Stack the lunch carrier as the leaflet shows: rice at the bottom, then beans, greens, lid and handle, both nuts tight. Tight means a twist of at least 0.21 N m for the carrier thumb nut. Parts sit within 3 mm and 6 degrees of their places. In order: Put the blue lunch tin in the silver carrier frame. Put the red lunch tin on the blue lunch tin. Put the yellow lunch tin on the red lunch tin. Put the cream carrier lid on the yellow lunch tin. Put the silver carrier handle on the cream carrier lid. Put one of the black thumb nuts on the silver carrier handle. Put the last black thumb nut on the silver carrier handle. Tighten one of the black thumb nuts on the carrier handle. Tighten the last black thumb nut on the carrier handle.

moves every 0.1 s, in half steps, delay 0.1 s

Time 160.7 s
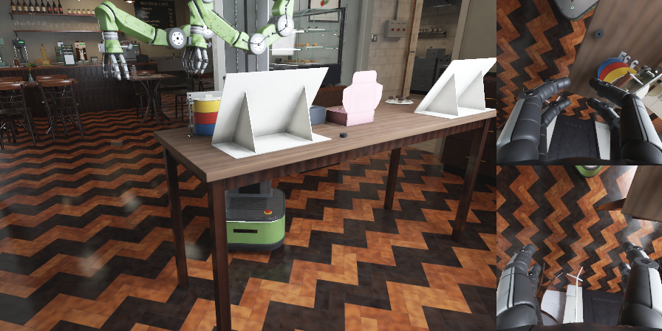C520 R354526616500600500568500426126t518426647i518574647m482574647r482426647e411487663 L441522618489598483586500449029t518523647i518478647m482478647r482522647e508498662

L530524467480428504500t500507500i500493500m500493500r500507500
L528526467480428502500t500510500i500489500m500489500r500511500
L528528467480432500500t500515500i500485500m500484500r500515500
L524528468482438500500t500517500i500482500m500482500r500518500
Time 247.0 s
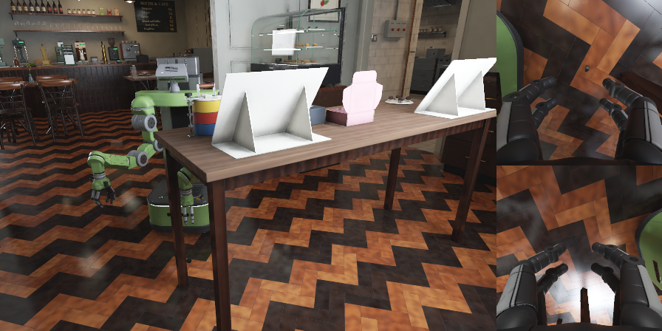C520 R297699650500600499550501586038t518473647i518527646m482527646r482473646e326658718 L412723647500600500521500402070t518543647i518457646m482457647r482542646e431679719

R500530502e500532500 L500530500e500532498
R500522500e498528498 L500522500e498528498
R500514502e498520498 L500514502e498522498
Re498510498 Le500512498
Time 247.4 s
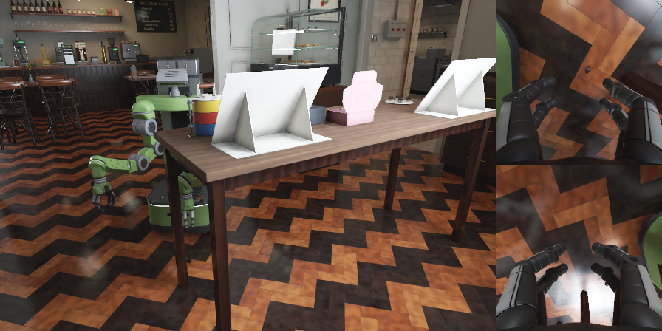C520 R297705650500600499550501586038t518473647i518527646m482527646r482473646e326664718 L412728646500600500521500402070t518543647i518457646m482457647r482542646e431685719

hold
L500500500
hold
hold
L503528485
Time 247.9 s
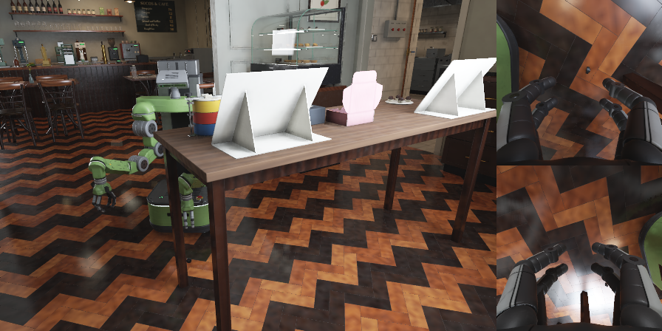C520 R297705650500600499550501586038t518473647i518527646m482527646r482473646e326664718 L412729647500600500521500402070t518543647i518457646m482457647r482542646e431685719

L505558468500502500500
L508586459500506502500
L507600458498510502500
L506610462498510500500
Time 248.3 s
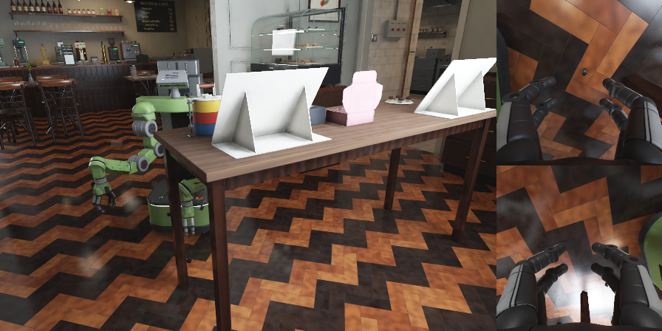C520 R297705650500600499550501586038t518473647i518527646m482527646r482473646e326665718 L413742640500600501518501402070t518543647i518457646m482457647r482542646e430689713

L505614466498510500500
L505616474496510501500
L502614483496510501500
L501598494
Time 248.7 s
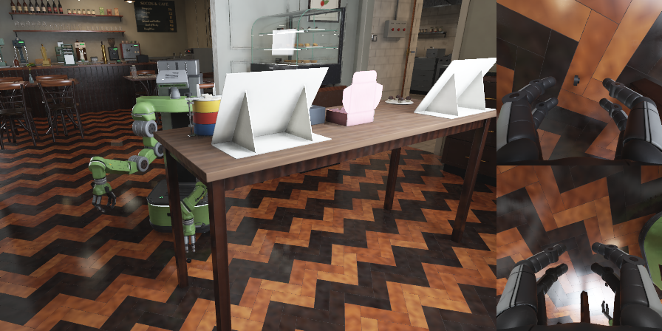C520 R297705650500600499550501586038t518473647i518527646m482527646r482473646e326665718 L414765634500600501511501401070t518543647i518457646m482457647r482542646e429691707

L502580498
L500556500
L500536500
L501518496
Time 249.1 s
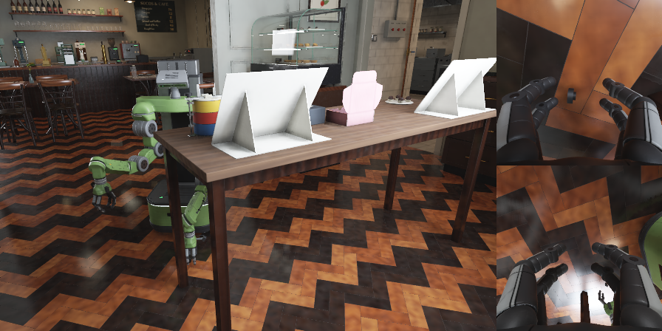C520 R297705650500600499550501586038t518473647i518527646m482527646r482473646e326665718 L414779633500600501509501400070t518543647i518457646m482457647r482542646e428690704

L502506491
L501498485
L501498485
L501500485
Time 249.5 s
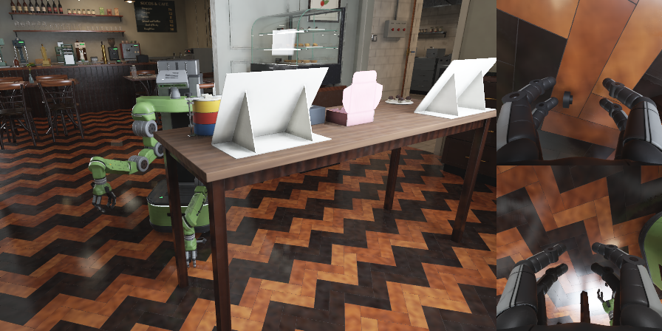C520 R297705650500600499550501586038t518473647i518527646m482527646r482473646e326665718 L414782632500600500509500400070t518543647i518457646m482457647r482542646e428690701

L501500487
L501500487
L503498487
L503498487
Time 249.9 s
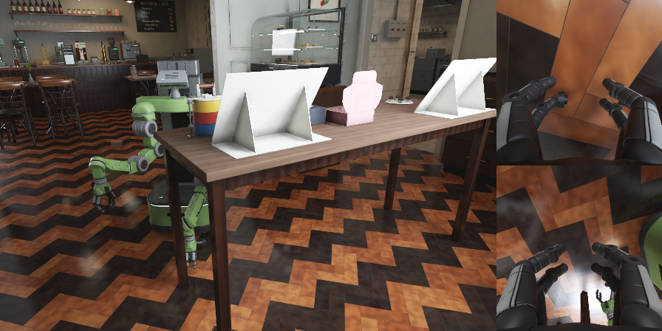C520 R297705650500600499550501586038t518473647i518527646m482527646r482473646e326665718 L415782628500600500509500400070t518543647i518457646m482457647r482542646e428688697

L501498487
L500498492
hold
L500498500
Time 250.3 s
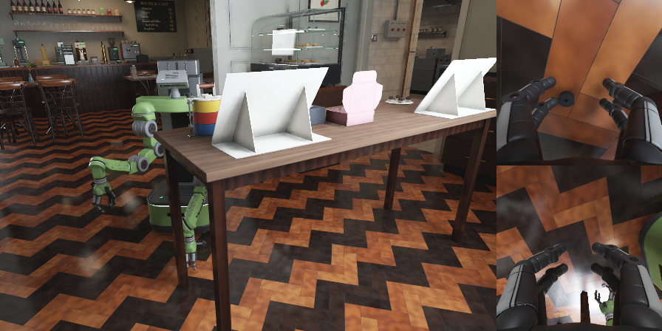C520 R297705650500600499550500586038t518473647i518527646m482527646r482473646e326665718 L415782626500600500509500400070t518543647i518457646m482457647r482542646e428687695

hold
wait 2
L497500513i500501500m500501500r500499500
L493502526t500493499i500511499m500511499r500489499
L492506530t500498500i500502500m500502500r500498500
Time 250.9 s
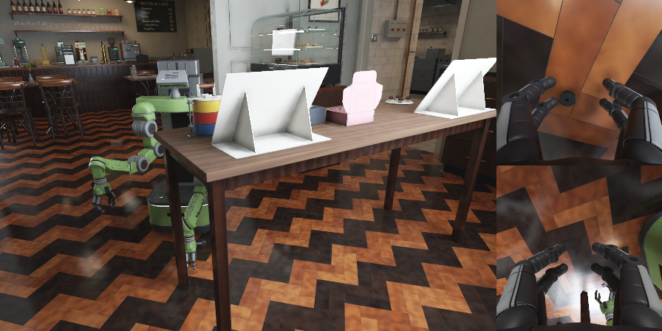C520 R297705650500600499550500586038t518473647i518527646m482527646r482473646e326665718 L414782629500600500509500400066t518541647i518459646m482460647r482540646e428688698

L495510524t500494500i500505500m500505500r500495500
L497512515t500495500i500505500m500505500r500495500
L497514507i500505500m500505500r500495500
L498508500t500495500i500505500m500505500r500495500
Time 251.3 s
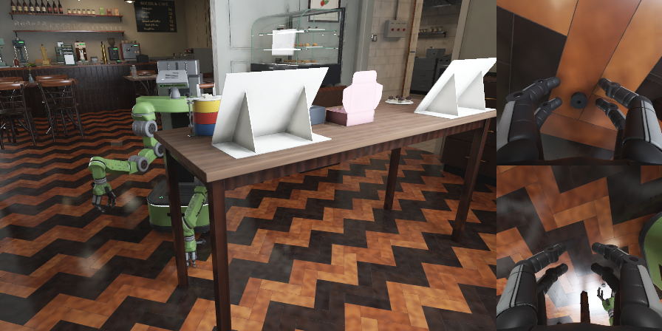C520 R297705650500600499550500586038t518473647i518527646m482527646r482473646e326665718 L414784632500600500509500400054t518535647i518465646m482465646r482534646e428690701

L500504500t500498500
L500502500t500490498i500514497m500515497r500486497
Lt500498500i500501500m500502500r500499500
Lt500494499i500508499m500508499r500492499
